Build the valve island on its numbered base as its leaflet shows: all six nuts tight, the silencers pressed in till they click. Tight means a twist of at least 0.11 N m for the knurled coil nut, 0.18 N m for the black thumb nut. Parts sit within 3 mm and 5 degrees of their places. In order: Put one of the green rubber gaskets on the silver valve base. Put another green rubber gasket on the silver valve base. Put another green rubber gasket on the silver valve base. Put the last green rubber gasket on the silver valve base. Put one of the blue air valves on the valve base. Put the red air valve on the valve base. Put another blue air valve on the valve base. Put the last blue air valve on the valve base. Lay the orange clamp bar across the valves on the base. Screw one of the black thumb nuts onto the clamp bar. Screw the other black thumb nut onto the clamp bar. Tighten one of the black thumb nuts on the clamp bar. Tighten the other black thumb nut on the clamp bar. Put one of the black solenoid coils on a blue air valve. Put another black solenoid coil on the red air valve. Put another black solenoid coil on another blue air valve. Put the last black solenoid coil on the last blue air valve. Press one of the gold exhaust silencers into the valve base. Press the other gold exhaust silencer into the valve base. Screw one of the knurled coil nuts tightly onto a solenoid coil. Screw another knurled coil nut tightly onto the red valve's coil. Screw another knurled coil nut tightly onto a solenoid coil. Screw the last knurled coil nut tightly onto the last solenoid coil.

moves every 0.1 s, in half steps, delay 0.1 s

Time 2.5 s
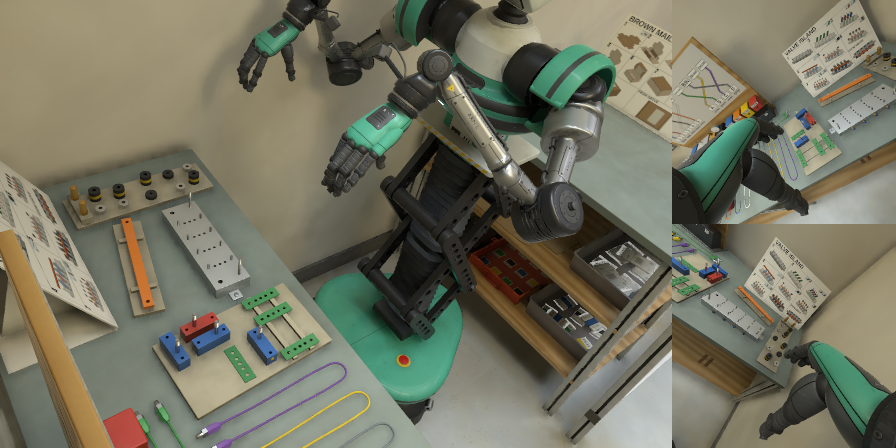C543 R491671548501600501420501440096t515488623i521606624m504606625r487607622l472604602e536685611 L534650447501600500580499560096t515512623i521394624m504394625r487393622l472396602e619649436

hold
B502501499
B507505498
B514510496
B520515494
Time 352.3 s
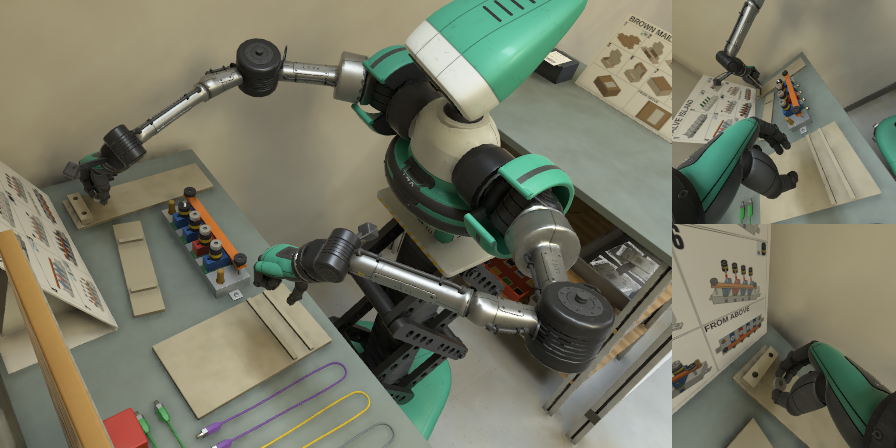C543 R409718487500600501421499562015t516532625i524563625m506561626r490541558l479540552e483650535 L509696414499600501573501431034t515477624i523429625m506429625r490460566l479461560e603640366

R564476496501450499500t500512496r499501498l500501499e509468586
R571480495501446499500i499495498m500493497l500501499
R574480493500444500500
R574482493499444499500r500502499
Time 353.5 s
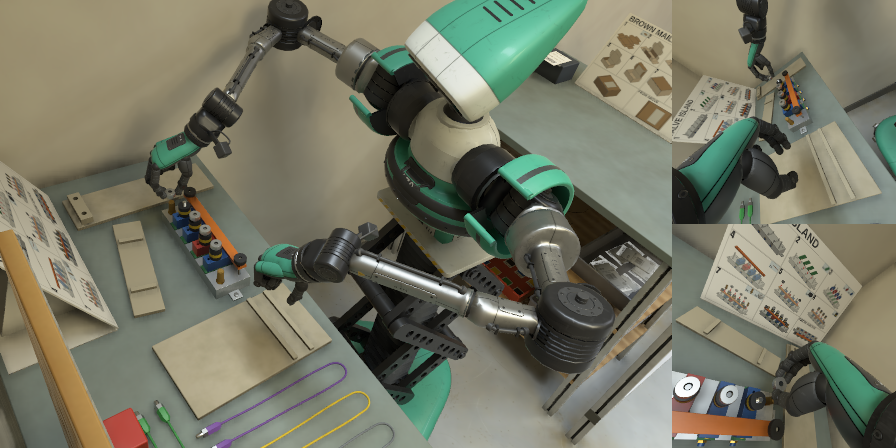C543 R451707483499600502411500455015t516532624i523563625m506561625r490543556l478541551e497646575 L509696414499600501573501431034t515477624i523429625m506429625r490460566l479461560e603640366

R521504497500482500500
R507504499
R503502500
R501500501499500499500
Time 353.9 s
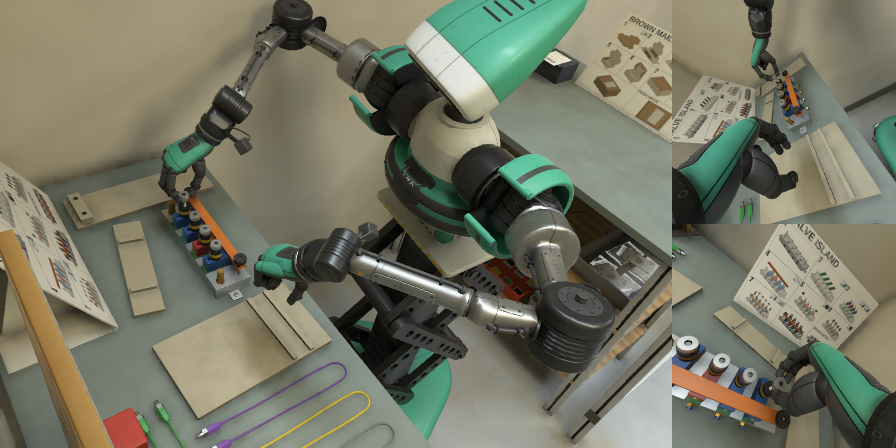C543 R453707482499600502415500448015t516532624i523563625m506561625r490543556l478541551e498647577 L509696414499600501573501431034t515477624i523429625m506429625r490460566l479461560e603640366

Rt499512497m500492497
R500500500
hold
hold
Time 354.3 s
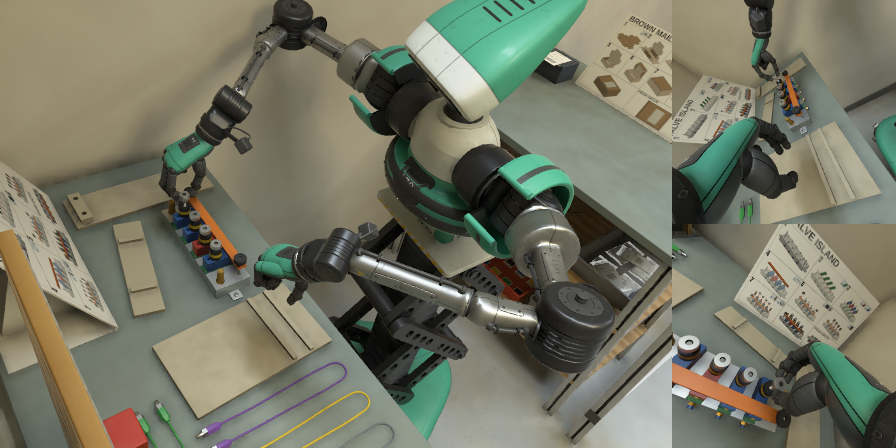C543 R454707482499600501415500448015t515531625i523562625m506561626r490543556l478541551e498647577 L509696414499600501573501431034t515477624i523429625m506429625r490460566l479461560e603640366

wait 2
R500502500
R500506500500500497500
R501510501
R501512501
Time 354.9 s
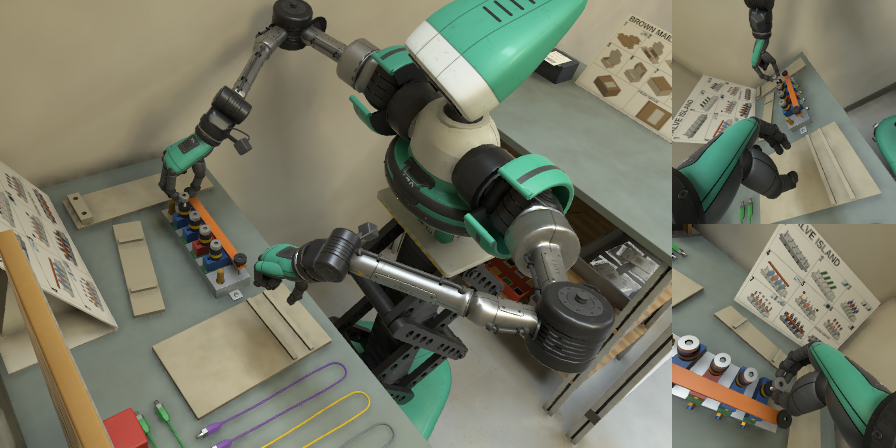C543 R454709482501600501415501448015t515531625i523562625m506561626r490543556l478541551e498647577 L509696414499600501573501431034t515477624i523429625m506429625r490460566l479461560e603640366

R500514500
R500512500
R500508500
R500504500
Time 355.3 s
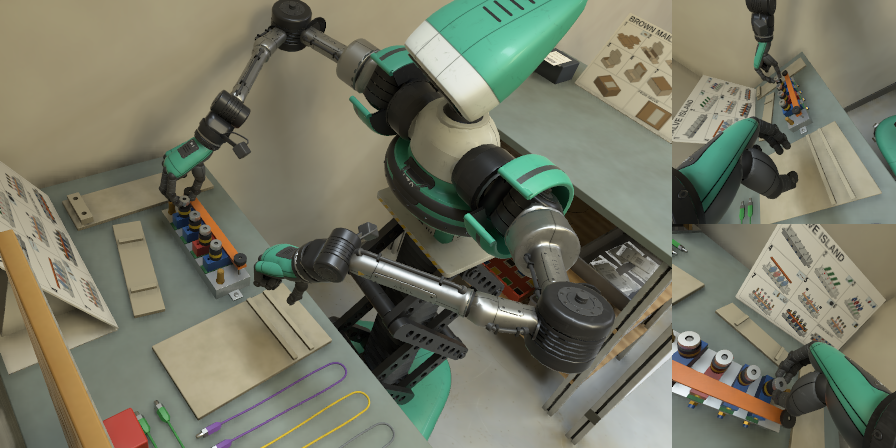C543 R454711483501600501415501448015t515531625i523562625m506561626r490543556l478541551e498648576 L509696414499600501573501431034t515477624i523429625m506429625r490460566l479461560e603640366

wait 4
R500500500t500506498i500498499m500496498
Rt500501500i500501500m500499500
Rt500499500m500501500
Rt500499500i500502500m500502500
R500502500t500498500i500502500m500503500
R497504503t500497500i500503500m500503500
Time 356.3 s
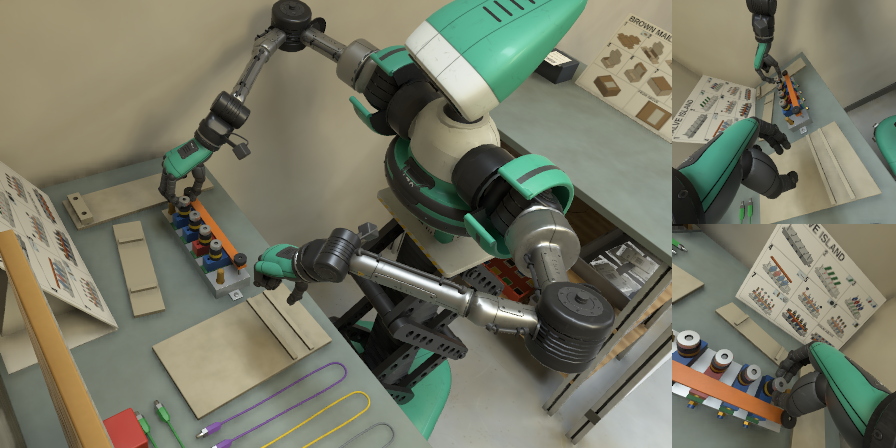C543 R454711482501600501415501448020t515529625i524564625m506563626r490543556l478541551e498648576 L509696414499600501573501431034t515477624i523429625m506429625r490460566l479461560e603640366

R486502520t500496500i500504501m500505500r500498504l500500502
R477500531i500502501r500499503l500499503
R486498505r500498507l501498506
R503498465t501500500r500500504
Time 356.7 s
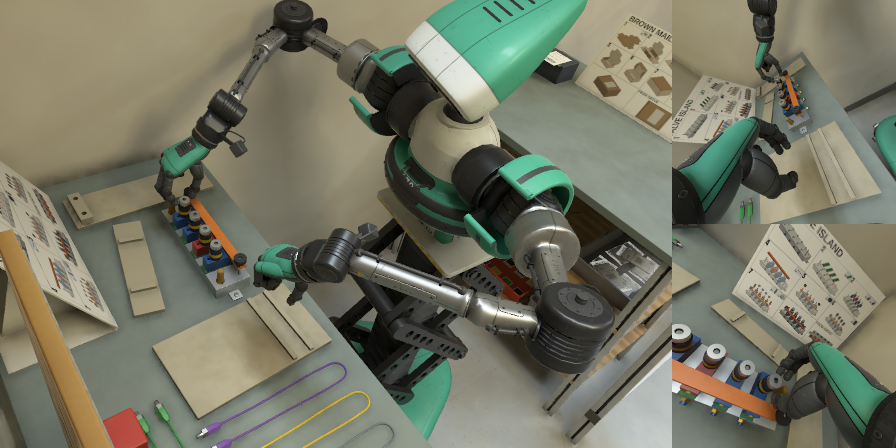C543 R451712486501600501415501448027t514525625i524567626m506568626r490542559l478541553e499649578 L509696414499600501573501431034t515477624i523429625m506429625r490460566l479461560e603640366

R529498445r500500504l500500503e473482457
R542500454i500501500r500500502l500500502
R535498488t502504499r500500502l500500502
R517500525
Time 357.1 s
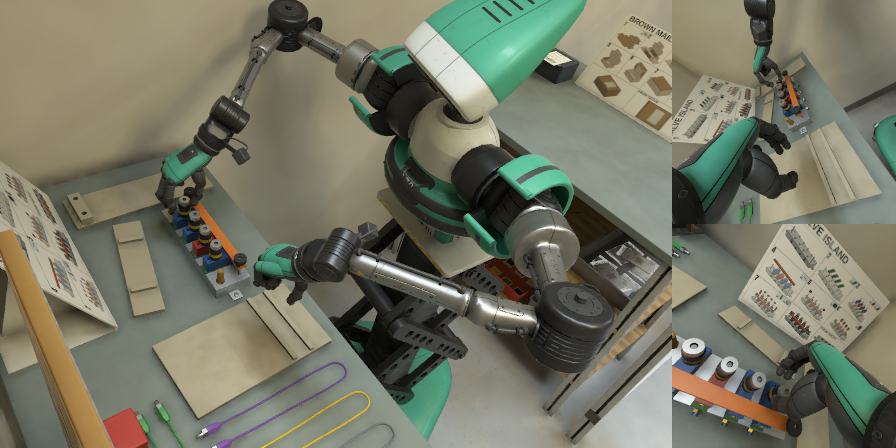C543 R457712478501600501415501448028t515525625i524568626m507568626r490541564l479540558e495646573 L509696414499600501573501431034t515477624i523429625m506429625r490460566l479461560e603640366

R492500551t500500499r500499501
R474500555t500499500r500499501
R465502542m499495498
R466502519i499496499
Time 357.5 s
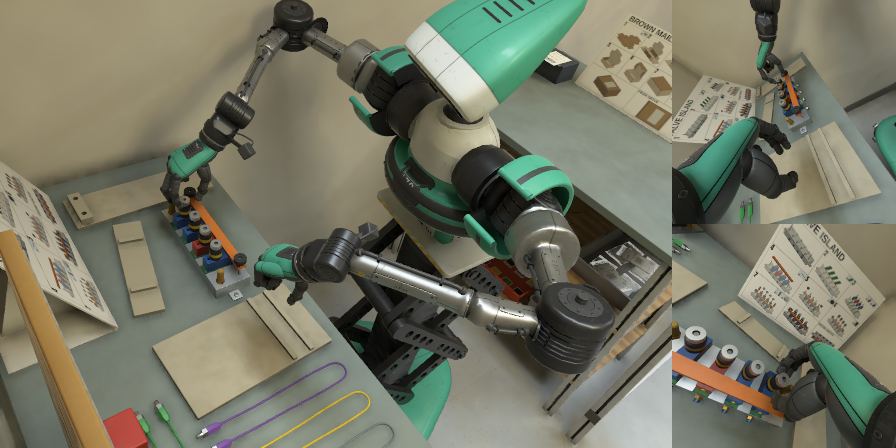C543 R454711486500600501415501447030t515526624i525572626m507569626r490541565l479540559e500649580 L509696414499600501573501431034t515477624i523429625m506429625r490460566l479461560e603640366

R483500481i499496499m500499500r500500501
R501498450
R527498443
R542500457e483486472
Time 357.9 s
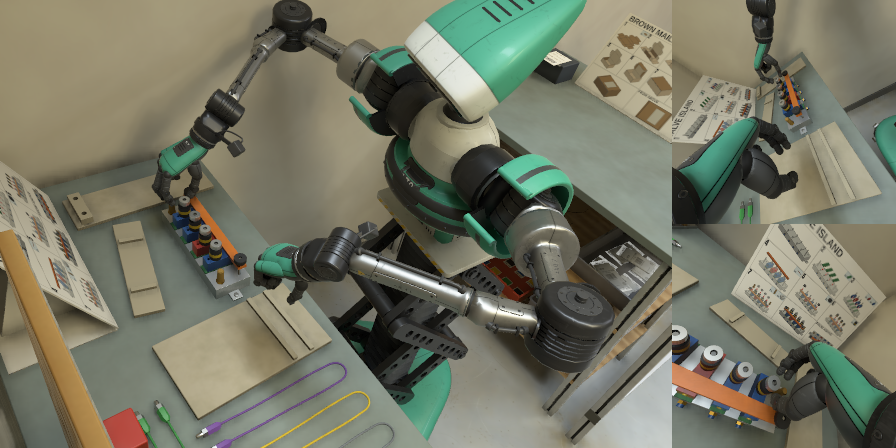C543 R452712482501600501415502448030t513523625i523567625m506568625r490540566l479540559e496647574 L509696415499600501573501431034t515477624i523429625m506429625r490460566l479461560e603640366

R536500489t502504500
R516498524
R492500551
R474500555
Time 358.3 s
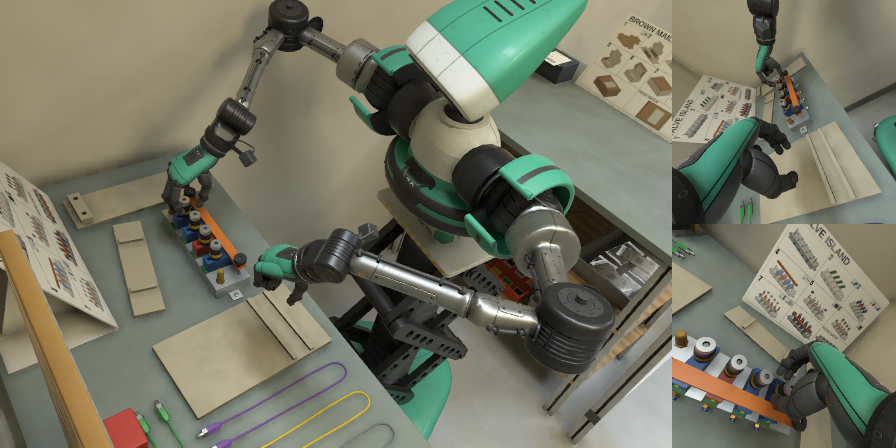C543 R457712481500600501415501448028t515526625i523567625m507571626r490540566l479540559e498647577 L509696414499600501573501431034t515477624i523429625m506429625r490460566l479461560e603640366

R465502542
R465502521m499497499
R481500482
R501498450
